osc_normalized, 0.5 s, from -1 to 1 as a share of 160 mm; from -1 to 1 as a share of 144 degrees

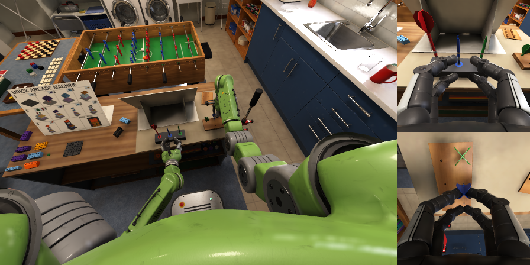R 602 -221 846, 0 0 -100, 100 2 0, 7, tips 19 -11 147, 18 12 147, -18 7 147, -18 -7 147. L 443 88 871, 94 2 -34, 2 -100 0, 20, tips 18 18 146, 18 -18 147, -18 -18 147, -18 18 147. Base. Camera 98 -11 1545, 49 -8 -87, -16 -99 0

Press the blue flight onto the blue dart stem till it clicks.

[-0.001, 0.001, 0.075, 0.000, 0.000, 0.000, 1.00, 0.000, 0.040, -0.016, 0.000, -0.062, -0.025, 0.000, -0.050, -0.028, 0.000, 0.049, -0.033, 0.000, 0.000, 0.000, 0.000, 0.000, 0.000, 0.69, 0.000, 0.000, 0.000, 0.000, 0.000, 0.000, 0.000, 0.000, 0.000, 0.000, 0.000, 0.000, 0.000, 0.000, 0.000]
